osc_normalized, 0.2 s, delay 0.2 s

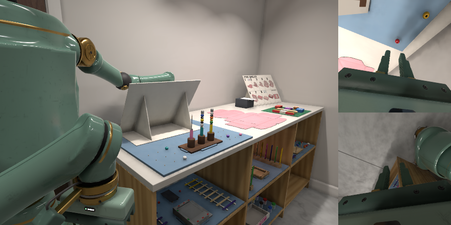R 416 -168 820, 0 0 -100, -100 -8 0, 26. L 308 830 885, 15 40 -91, -93 36 0, 22. Base. Camera 607 -412 1142, -26 94 -23, 96 27 0

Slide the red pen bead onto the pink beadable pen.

[0.000, 0.000, 0.000, 0.000, 0.000, 0.000, 0.53, 0.000, 0.000, 0.000, 0.000, 0.000, 0.000, 0.59, 0.000, 0.000, 0.000]
